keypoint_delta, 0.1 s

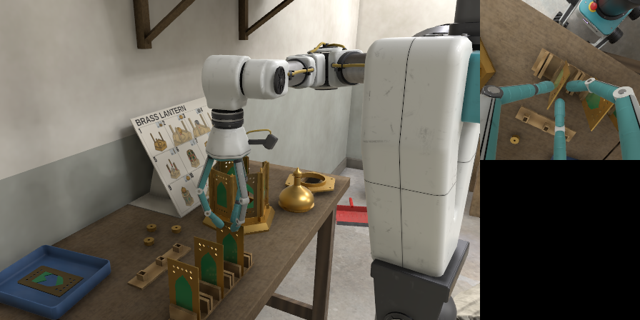R -24 384 703, 0 100 -1, -48 0 -88, 21, tips 0 -16 199, 14 9 199, -15 8 199. Base. Camera 511, 0 33 94, 100 1 0

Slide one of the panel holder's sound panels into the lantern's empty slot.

R500511500497500497502500505t500500500i500500500m500500500 B500500500
